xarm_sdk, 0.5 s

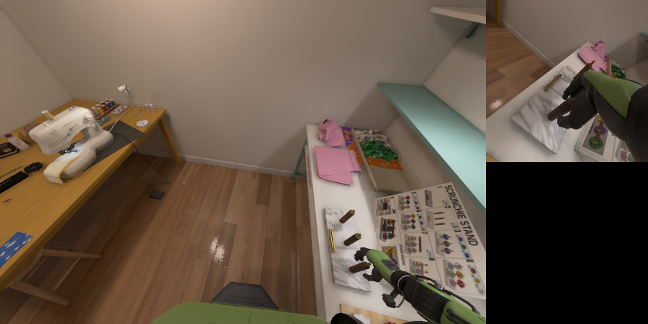R 282 -433 866, 1 0 -100, 100 5 1, 39, tips 15 20 124, 24 73 125, 6 74 125, -10 40 66. Base. Head 5 48. Camera 129 6 1582, 67 6 -74, 9 -100 0
arm.set_servo_cartesian([281.9, -433.1, 866.4, 179.4, 0.1, 92.7])
arm.set_gripper_position(344)
arm.move_thumb(15.1, 19.7, 124.3)
arm.move_index(24.3, 73.4, 125.4)
arm.move_middle(6.3, 73.7, 125.0)
arm.move_ring(-9.9, 40.1, 66.0)
base.move(0.0, 0.0, 0.0)
head.move(4.9, 48.0)

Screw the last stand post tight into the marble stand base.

arm.set_servo_cartesian([281.9, -433.3, 866.3, 179.5, 0.0, 92.6])
arm.set_gripper_position(249)
arm.move_thumb(15.6, 32.3, 122.4)
arm.move_index(23.2, 67.2, 124.5)
arm.move_middle(6.3, 68.6, 124.0)
arm.move_ring(-9.9, 40.0, 65.3)
head.move(5.0, 48.1)
